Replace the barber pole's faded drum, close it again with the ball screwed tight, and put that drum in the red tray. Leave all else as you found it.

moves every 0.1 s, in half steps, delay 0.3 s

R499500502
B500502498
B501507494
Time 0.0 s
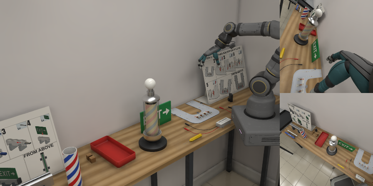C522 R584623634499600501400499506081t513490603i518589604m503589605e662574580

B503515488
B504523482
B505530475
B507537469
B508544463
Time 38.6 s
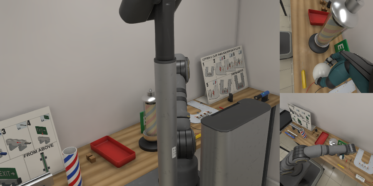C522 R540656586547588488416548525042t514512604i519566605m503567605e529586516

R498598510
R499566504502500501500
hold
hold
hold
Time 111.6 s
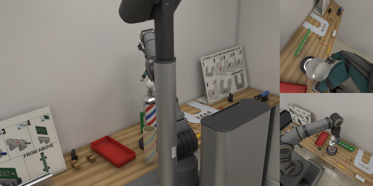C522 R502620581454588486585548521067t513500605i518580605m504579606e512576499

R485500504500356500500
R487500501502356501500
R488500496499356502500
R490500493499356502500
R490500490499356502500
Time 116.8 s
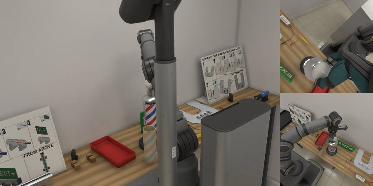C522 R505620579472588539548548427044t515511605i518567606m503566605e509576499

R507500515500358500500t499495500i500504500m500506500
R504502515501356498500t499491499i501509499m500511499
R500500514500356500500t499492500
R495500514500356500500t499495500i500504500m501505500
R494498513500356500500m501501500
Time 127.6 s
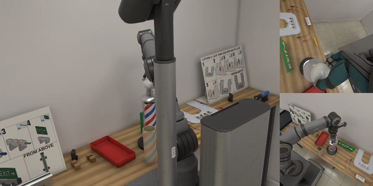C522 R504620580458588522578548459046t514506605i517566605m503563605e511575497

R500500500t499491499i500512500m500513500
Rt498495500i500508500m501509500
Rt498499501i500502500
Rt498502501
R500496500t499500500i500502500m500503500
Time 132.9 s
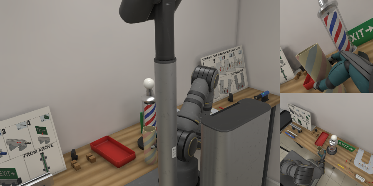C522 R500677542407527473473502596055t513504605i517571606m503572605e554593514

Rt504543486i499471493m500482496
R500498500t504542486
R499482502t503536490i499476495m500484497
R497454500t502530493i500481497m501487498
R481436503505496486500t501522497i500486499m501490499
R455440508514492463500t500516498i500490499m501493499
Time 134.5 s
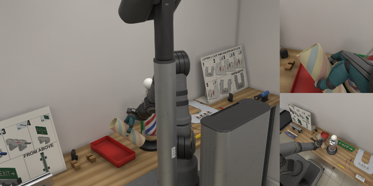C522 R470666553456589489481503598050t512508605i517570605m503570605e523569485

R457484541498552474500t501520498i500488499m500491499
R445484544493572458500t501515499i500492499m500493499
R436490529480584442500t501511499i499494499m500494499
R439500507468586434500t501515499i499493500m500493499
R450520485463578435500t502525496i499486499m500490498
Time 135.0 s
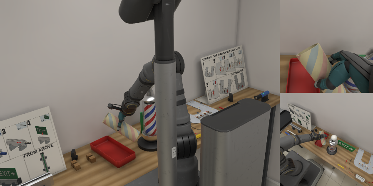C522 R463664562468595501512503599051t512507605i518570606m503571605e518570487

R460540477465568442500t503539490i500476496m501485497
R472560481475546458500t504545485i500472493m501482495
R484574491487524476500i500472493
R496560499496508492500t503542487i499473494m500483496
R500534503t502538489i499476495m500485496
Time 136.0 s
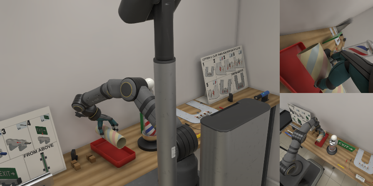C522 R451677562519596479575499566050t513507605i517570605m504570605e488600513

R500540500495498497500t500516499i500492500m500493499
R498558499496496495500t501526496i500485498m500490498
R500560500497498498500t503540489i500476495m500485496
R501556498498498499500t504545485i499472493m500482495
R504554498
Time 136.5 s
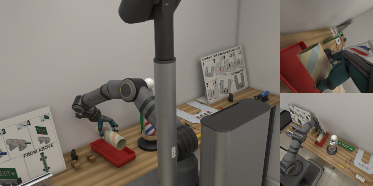C522 R451680562520596479575499566052t513506605i517570606m504570605e488602514

R503546500t503542487i499473494m501483496
R502536501t502538490i500476496m501485497
R502522501t501530493i501482497m501488497
Rt500522497i500487499m500491499
R500502500t500510500i500494500m500496500
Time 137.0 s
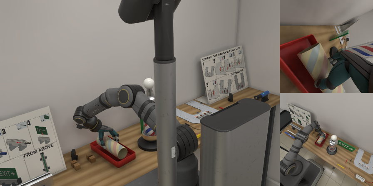C522 R451691562521595477574499567050t513508605i517570605m503570605e485609516

Rt501500500i499500500m500499500
Rt501500500i499501500m500501500
Rt500499500i500502500m500502500
Rt500499500i500502500m500502500
Rt500497500i500503500m500504500
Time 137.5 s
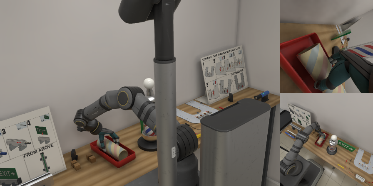C522 R451695562521595478574499567053t513505605i517571606m503571606e485610516

Rt500492500i500509500m500509500
Rt500493500
Rt500497500i501504500m500504500
Rt500501500i501499500m500499500
hold
hold
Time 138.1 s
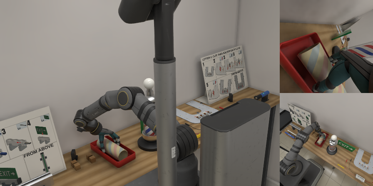C522 R451695562521595477574499567067t513499605i517579606m503579606e485610516

hold
R500472503
R499444502t500499500i500501500m500501500
R499416502
R499406502t500497500i500504500m500504500
R502392504t500497500
R504384505t500497500i500503500m500503500
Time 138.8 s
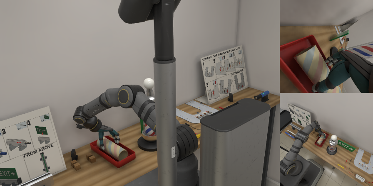C522 R450690562521595478574499567069t513499605i518580606m503580606e485608516

R504388505t500497500i500502500m500503500
R502404504
R500440503
Rm500501499
R502494501
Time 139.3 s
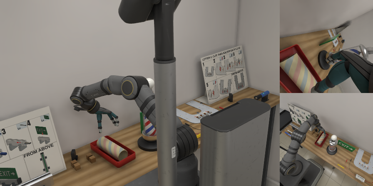C522 R451666563521595478574499567079t513494604i518585606m503584606e489598512

hold
hold
hold
hold
hold
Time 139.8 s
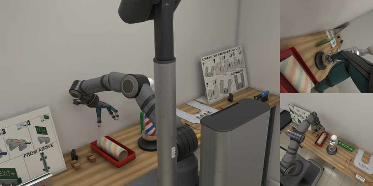C522 R451661563521595477574499567080t513493604i518585606m503586605e490596511

hold
hold
hold
hold
hold
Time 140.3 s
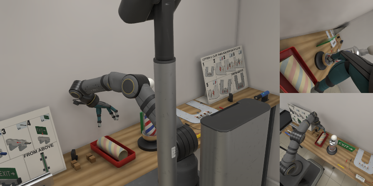C522 R451661563521595477574499567080t513493604i518585606m503586605e490596511

done
